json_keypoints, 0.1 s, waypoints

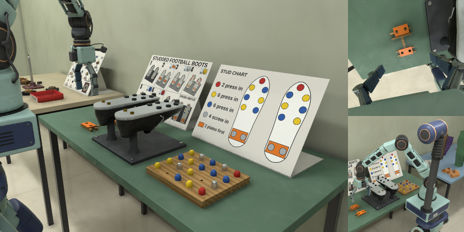R 396 366 142, 0 0 -100, 3 -100 0, 138. Base. Camera -37 -772 404, 58 76 -30, 79 -61 0
{"arm": {"points": [395.6, 365.8, 262.0, 393.4, 444.6, 141.9, 398.6, 286.7, 142.1]}, "base": [0.0, 0.0, 0.000]}

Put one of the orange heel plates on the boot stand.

{"arm": {"points": [395.3, 365.8, 259.2, 393.1, 444.8, 139.2, 398.2, 286.8, 139.2]}, "base": [0.0, 0.7, 0.000]}
